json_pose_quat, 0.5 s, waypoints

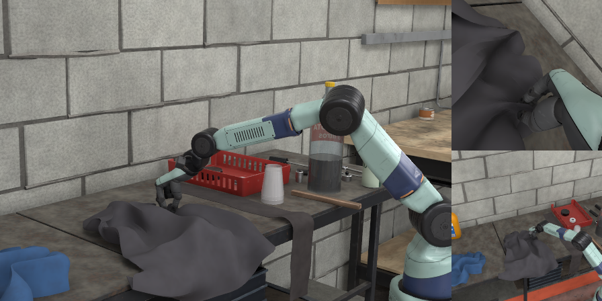R 707 -219 929, 0 0 -100, 86 -50 0, 0, tips 15 35 124, 25 48 125, 6 51 125, -9 40 61, -21 40 56. Camera 687 1647 1524, -7 -97 -22, -100 7 2
{"arm": {"position": [0.707, -0.219, 0.929], "rotation": [0.001, 0.867, 0.499, 0.002], "gripper": 0.000, "thumb": [0.015, 0.035, 0.124], "index": [0.025, 0.048, 0.125], "middle": [0.006, 0.051, 0.125], "ring": [-0.009, 0.040, 0.061], "little": [-0.021, 0.040, 0.056]}}

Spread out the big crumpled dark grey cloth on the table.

{"arm": {"position": [0.706, -0.222, 0.936], "rotation": [0.000, 0.865, 0.503, -0.003], "thumb": [0.021, 0.076, 0.102], "index": [0.017, 0.029, 0.115], "middle": [0.004, 0.031, 0.113], "ring": [-0.010, 0.041, 0.057], "little": [-0.021, 0.041, 0.052]}}
